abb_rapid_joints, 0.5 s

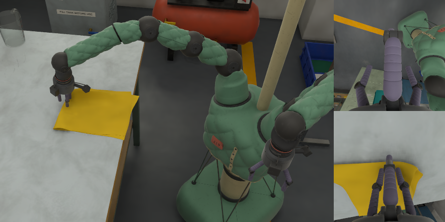R joints 25 49 -4 58 -30 66 -1, 619 -551 848, 0 -18 -98, -26 -95 18, 35. L joints 3 -2 -9 119 -21 72 4, 369 302 1045, 0 0 -100, 0 -100 0, 102. Torso joints 96. Camera 1048 569 2027, -46 -50 -73, -77 64 4
T_ROB_R: MoveAbsJ [25.2,48.8,-3.9,57.6,-30.1,66.0,-0.8], vmax, fine, tool0;
T_ROB_R: g_MoveTo 35.4;
T_ROB_L: MoveAbsJ [2.7,-1.8,-9.2,118.8,-21.1,72.3,3.8], vmax, fine, tool0;
T_ROB_L: g_MoveTo 102.0;
Set_torso [95.7];

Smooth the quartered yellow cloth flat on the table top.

T_ROB_R: MoveAbsJ [26.1,49.3,-3.4,57.8,-30.3,64.3,-0.9], vmax, fine, tool0;
T_ROB_R: g_MoveTo 61.3;
T_ROB_L: MoveAbsJ [2.7,-1.7,-9.2,118.7,-21.1,72.4,3.8], vmax, fine, tool0;
